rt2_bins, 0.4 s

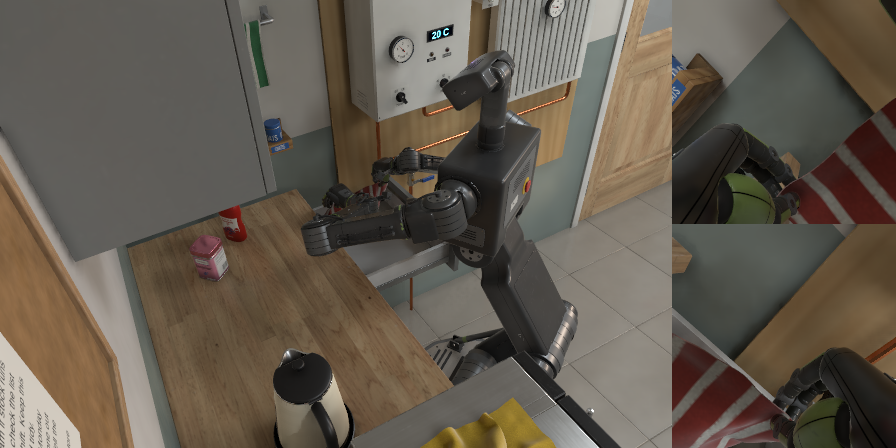R 460 -174 937, 23 -13 -96, 90 -35 26, 0, tips 16 45 122, 21 58 125, 4 57 125, -13 53 122, -27 55 109. L 536 -4 936, 56 -16 -81, -74 33 -58, 0, tips 17 -43 123, 21 -57 126, 3 -55 125, -13 -50 122, -28 -52 110. Base. Camera -355 1132 2002, 49 -61 -62, -82 -56 -9

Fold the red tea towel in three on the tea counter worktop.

0 137 157 171 116 99 153 255 128 128 128 128 128 128 128 128 128 128 128 128 128 128 128 120 161 168 116 98 154 255 128 128 128 128 128 128 128 128 128 128 128 128 128 128 128 128 128 128
